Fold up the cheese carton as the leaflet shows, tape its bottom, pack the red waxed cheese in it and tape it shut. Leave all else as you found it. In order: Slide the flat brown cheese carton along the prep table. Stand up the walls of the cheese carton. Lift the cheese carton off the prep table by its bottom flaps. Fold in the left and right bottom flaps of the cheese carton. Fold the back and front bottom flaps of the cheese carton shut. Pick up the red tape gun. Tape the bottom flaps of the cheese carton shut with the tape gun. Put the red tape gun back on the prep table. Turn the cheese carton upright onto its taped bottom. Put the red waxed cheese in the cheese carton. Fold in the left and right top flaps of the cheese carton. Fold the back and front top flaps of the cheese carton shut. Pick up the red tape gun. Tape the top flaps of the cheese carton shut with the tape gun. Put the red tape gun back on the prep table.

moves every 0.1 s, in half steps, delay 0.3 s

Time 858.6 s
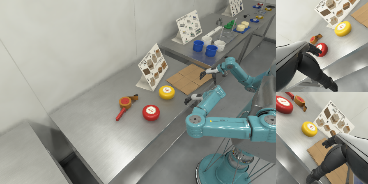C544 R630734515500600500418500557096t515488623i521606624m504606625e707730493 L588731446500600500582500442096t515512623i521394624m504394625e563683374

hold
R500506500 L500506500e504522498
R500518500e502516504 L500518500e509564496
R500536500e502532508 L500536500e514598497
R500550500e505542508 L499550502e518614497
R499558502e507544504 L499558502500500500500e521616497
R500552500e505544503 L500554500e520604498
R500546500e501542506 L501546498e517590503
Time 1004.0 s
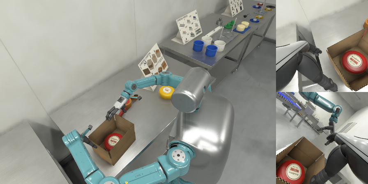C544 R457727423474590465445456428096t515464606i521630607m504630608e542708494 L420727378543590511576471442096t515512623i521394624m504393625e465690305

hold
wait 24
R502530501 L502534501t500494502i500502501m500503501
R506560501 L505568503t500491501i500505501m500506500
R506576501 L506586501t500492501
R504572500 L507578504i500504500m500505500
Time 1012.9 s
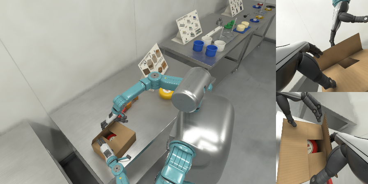C544 R453749419522597505404523482096t515464606i518634604m504631608e520691470 L438754388470569566558568456087t515505624i521403625m504403626e496728281

R506552499499498502500i504494504 Lt499509497
R501544503500498500500e503516499
R498528503i500497503 Lt499508498
R498514503502500497500 Lt499507498
Ri498499501 Lt499506498
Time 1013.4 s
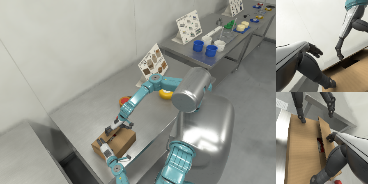C544 R458761416514599502403514480096t515464606i524629607m504631608e523699474 L438754388470569566558568456087t515505624i521403625m504403626e496728281

Ri497500500 Lt500505498
Rm500499501 Lt500504499
R497490505i496501500 L500494500t500503499
R496458507i497501499 L501470498
R495430508i497501499 L504452498t500503499
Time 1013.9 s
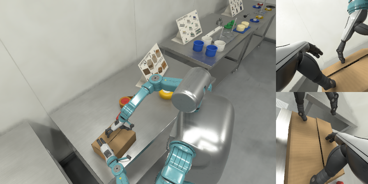C544 R457764416513599502403513480096t515464606i524627609m504631608e523700474 L438754388470569566558568456086t515504623i521403625m504403626e496728281

R494418506 L505444496t499502500
R495418511500502500500i499500500m500501500 L504442498
R495422527501506503500i501501500 L505442496t500498501
R496438556500514507500e520462536 L503440502499500497500t500497502
R498460586499522509500e536474555 L505440510496498491500
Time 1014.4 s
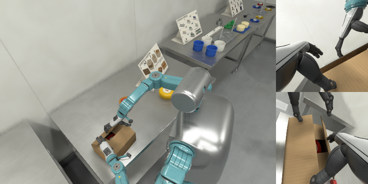C544 R457751417514599503403515480096t515464606i520629607m504630609e523693475 L439746388470569566559568456089t515507622i521403625m504403626e493721278

R502480607500526512500e547488564 L505448522494496482500t500498501
R501486612499528513500 L502462534491496473500
R503492610499528513500 L502476542487496468500
R504498611498528511500 L503484544486496465500
R506506612500528507500 L505486545486496465500e450490558
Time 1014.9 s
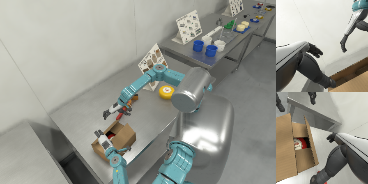C544 R456737434508600501400508494096t515464606i521630607m504631608e530686486 L440731389474572564564563455086t515504624i521403625m504403626e487709277

R507516610501530506500e545506537 L504486547486496465500e451488564
R509526607501530506500e542508531 L502486546486494465500
R511532603501528503500e540514527 L502488546486494465500
R514540603500528500500e533518523 L503488544486496465500
R515546601499528497500e527520517 L502490546486496465500
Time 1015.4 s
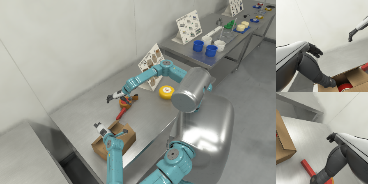C544 R457738463499600500402499520096t515464606i521630607m504631608e543688499 L441726401495584554580535452085t515503624i521403625m504403626e474706291

R514548598499528497500e525520513 L502488546486494465500
R513548597501528498500e518520509 L502488546486494465500
R512558587501524498500e511524505 L503488544486494465500
R509566569501520498500 L500488545488494467500
R508574547501514498500 L500488545487494468500
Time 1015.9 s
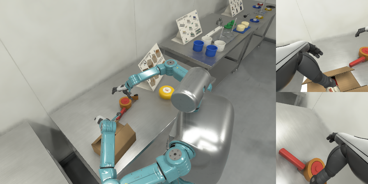C544 R460748490498600499410499544096t515464606i521630607m504631608e551692504 L443723412520588543589502454085t515503624i521403625m504403626e465703310

R504580524 L502490546487496468500
R500582507500502500500 L502492546486496465500
R500582500 L501492543486494465500
R500562500 L502492534490494475500
R500530500 L503496518496498488500
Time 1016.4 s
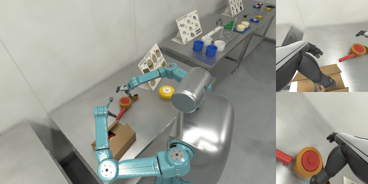C544 R462766506500600500418500558096t515464606i521630607m504631608e553700504 L445720424545582534586469460085t515503624i521403625m504403626e461698330

R501506498
hold
R500500500 L498500499
hold
Lt517490502i500492498m500497500
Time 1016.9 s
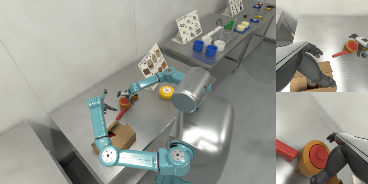C544 R462778506500600500419500558096t515464606i521630607m504631608e551707501 L446718431560575530580451465085t515503624i521403625m504403626e461695342

Lt544466496i502479492m500483499
Lt557439479i504467484m500467494
Lt540421460i505464476m501457484
Lt504423453i503475480m501466482
Lt485448466i502486487
Lt480473483i501496496m500489490
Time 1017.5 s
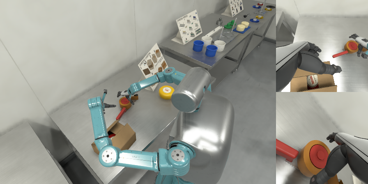C544 R462778506500600500419500558096t515464606i521630607m504631608e551707501 L445718430559575530580451465075t556475622i523384618m504386625e461695342

Lt488492498i500507506m500498498
Lt498500502i498530515m500517510
Lt502503504i497550510m500545514
Lt508507503i497548501m500557505
Lt506506503i498532492m500545495
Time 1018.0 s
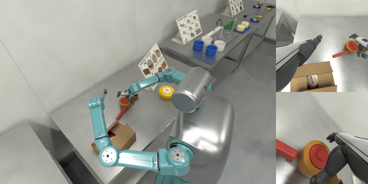C544 R462778506500600500419500558096t515464606i521630607m504631608e551707501 L445718430559575530580451465027t559397574i527360600m504350605e461695342

Lt502503502
Lt501502502i500505497m500508496
hold
R500502500t500502503i500495504m500496503e497494501
R500512500t500504505i500493506m500494505
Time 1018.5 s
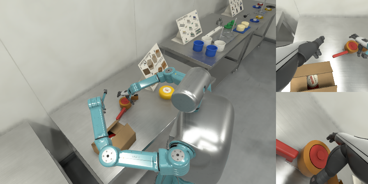C544 R462778506500600500419500558096t515464606i521630607m504631608e551707501 L445718430559575530580451465000t564404579i523418606m504413613e461695342

R500522500i500493505
R503524499t500504503i500493505m500494504
R500516500t500503502i500494504m500494504
R500508500t500503502i500495504m500495504
Rt500503502i500495504m500495504
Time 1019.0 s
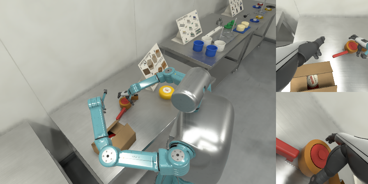C544 R462781506500600500419500558096t515467611i521624612m504626613e551707501 L445718430559575530580451465000t564404580i523419605m505415611e461695342

Rt500503502i501495503m500495503
Rt500503502i501494504m500495504
Rt500504502i500499500m500495503
Rt500504503m500495503
Rt500504502m500494503
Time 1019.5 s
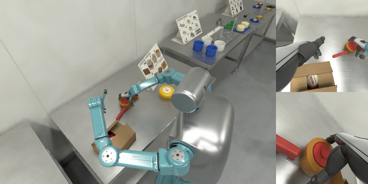C544 R462783506500600500419500558096t515472614i521616618m504618618e550708500 L445718430559575530580451465000t564404580i523419605m505415611e461695342

Rt500504503m500495503
Rt500504503i500501500m500496503
Rt500504502m499500500
Rm500501499
Rt500507503
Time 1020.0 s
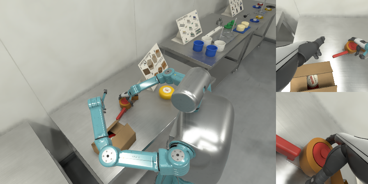C544 R462783506500600500419500558096t515478618i521616618m504610623e550708500 L445718430559575530580451465000t564404580i523419605m505415611e461695342

Rt500504503
hold
Rt500504502
Rt500508503i500494503m500497501
Rt501525505i500484506m500491502
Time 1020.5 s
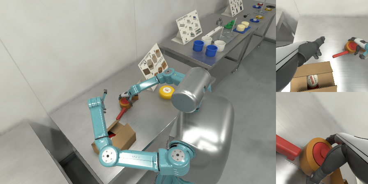C544 R462783506500600500419500558096t515485622i521617618m504611623e550708500 L445718430559575530580451465000t564404580i523419605m505415611e461695342

Rt502542503i499474507m500485502
Rt502547502i499472506m500483501
Ri499472506m500482501
Rm501482502
R500484500
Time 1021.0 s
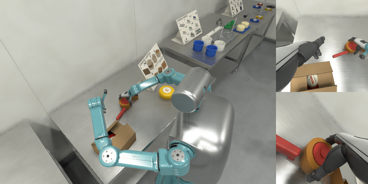C544 R462782506500600500419500558096t515493624i521612620m504609624e550708500 L445718430559575530580451465000t564404580i523419605m505415611e461695342

R500452500t501539501 L501500503
R497422501
R498408499e510454518
R500410500e509454515
R498412499e509456512
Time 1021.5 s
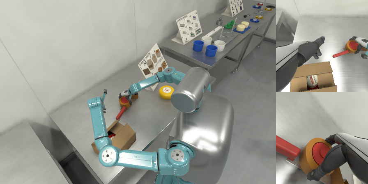C544 R462777506500600500419500558096t516494624i522611620m504609624e551706502 L445719431559575530580451465000t564404580i523419605m505415611e461695342

R503412492501498503500e507460511
R505410477501498506500e516462512
R512412458504498509500e520466513
R517420435506498513500e517472511
R521426421507496519500e514476508
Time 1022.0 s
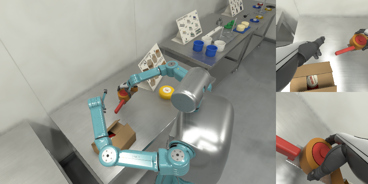C544 R463754505499600501418499557096t515493624i522611620m504609624e554696505 L445718431559575530580451465000t564404580i523419605m505415611e461695342

R523430413508496521500e508480505
R524432412510496525500e505484503 L509504501
R525432410511494528500e500488500 L525510501
R524438416512494531500t499541501i498475506e493492496 L536516503
R522446427513494532500e488498493 L540518504
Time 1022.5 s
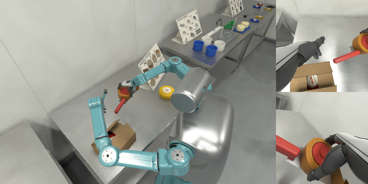C544 R467734487483598507418482555096t515493624i522611620m504609624e558689508 L446719431559575530580451465000t564404580i523419605m505415611e461695342

R517458438514494535500e487504494 L540520504
R515466448514494535500e487510494 L538520503
R513478463512494526500e492510497 L529516502
R506488483e495504497 L515506502
R500496496501500503500e498500499
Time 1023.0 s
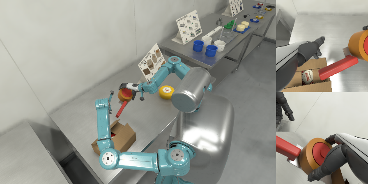C544 R472720468455588517425452547096t514493624i522611620m504609624e557687507 L455723432559575530580451465000t564404580i523419605m505415611e461698340

Re498498499
Rt502540501m502481502
hold
L504502500
L522518506505502496500
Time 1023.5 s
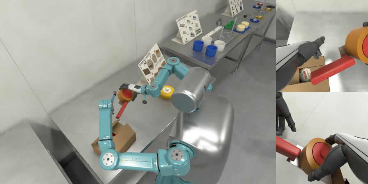C544 R472718464447583519429444543096t514493624i522611620m504609624e555689506 L458724432559575530580451465000t564404580i523419605m505415611e461699340

L541534514510504492500
L546534512509504494500
L544526509
L543520506
L540516504
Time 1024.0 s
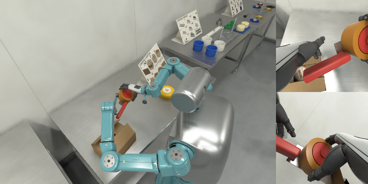C544 R472718464447583519429445543096t514493624i522611620m504609624e555688507 L463729434562571532577450461000t564404580i523419605m504415611e462703339

Rt503540501i497475505 L525510501
L509504501
hold
hold
R502498501499500502500 Li500508496m500509496
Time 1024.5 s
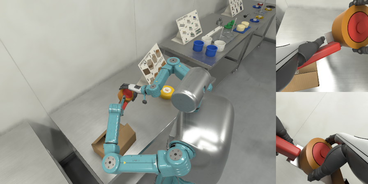C544 R472718465447583519429445543096t514493624i522611620m504609624e555688507 L472733435562571532577450461000t564404580i523419605m504415611e463707339

Li499513493m500515492
Li499513493m500514492
R501496498 Li500511492m500513491
Li500510491m500511490
Li500508490m500510489
Li500498502m501508489
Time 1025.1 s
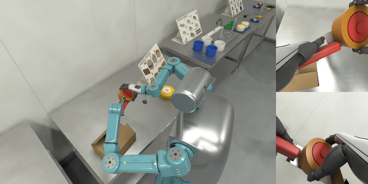C544 R472718465447583519429444543096t515492624i521610620m504609624e556689507 L472733435563571532577450460000t564404580i522431599m505428604e463708339

R500498500 Lm501506489
Lm500507488
Lm500507488
Lm500507488
Li500502498m500500499
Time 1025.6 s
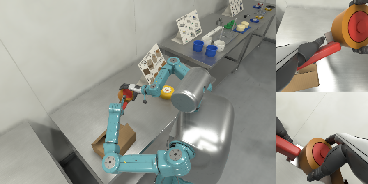C544 R472718465447583519429444543096t515492624i521610620m504609624e556689507 L472733435563571532577450461000t564404580i523437595m505443588e463707339

Lt499499500i500503497m500500499
Li500503497m500500498
Li500504496m500500498
Li500504496m500501497
Lt500501500i500504495m500501496
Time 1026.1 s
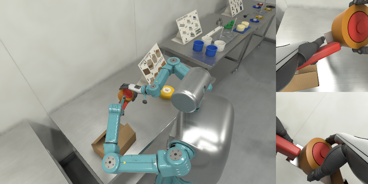C544 R472718465447583519429444543096t515492624i521611620m504609624e556689507 L472733435563571532577450460000t565404580i523436594m505449579e463708339

Li500504495
Lt501501500m500501495
Li500504495
Li499504494m500500495
Li499505493m500500495
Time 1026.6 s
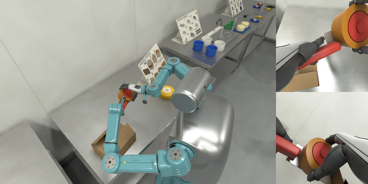C544 R472718464447583519429444543096t515492624i521611620m504609624e556689507 L472733435563571532577450461000t563404580i523440591m505451576e463707339

hold
Li500504494m500501494
Li500504494
Lm500501494
Li500503494m500501494
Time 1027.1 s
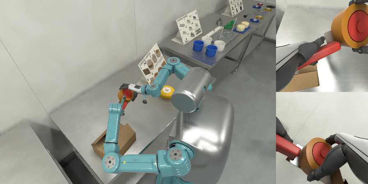C544 R472718465447583519429444543096t515492624i521611620m504609624e556689507 L472733435563571531577450461000t564405580i522445587m505451574e463707339

L500500500i500503494
L499504502i500503494m500501494
L498506503i500503494m500501493
Rt501541501i497477505m502481501 L500506504i500503494e499498497
L500506504i500503494
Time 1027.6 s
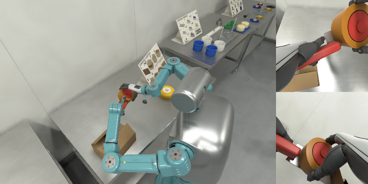C544 R472718465447583519429445543096t515492624i521611620m504609624e556688507 L472733435562572531577450461000t564405580i522448585m505453573e463707339

L501504503i500503494
L501504503
Li500502494m500500495
Li500502494
Li500503494m500500493
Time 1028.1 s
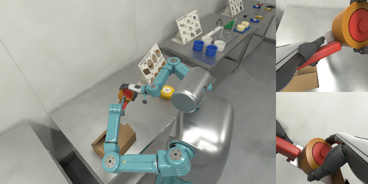C544 R472718465447583519429445543096t514492624i521611620m504609624e556688507 L472735436563571532577450461000t565405580i522451583m505454573e463707340

L500500500m500500494
Li500502495m500500495
hold
Li500502495
Li500501495m500500496
R500500500500500500500t501520503i498488504m502490502 Li500502495m500500495
Rt499500500i500500501m500500501
Rt500499500i500501499m500501499
Ri500501499m500502498
Rt501500501m500502498 Lm500500496
Rt500498500i500503498m500503498 Li500501494m500500496
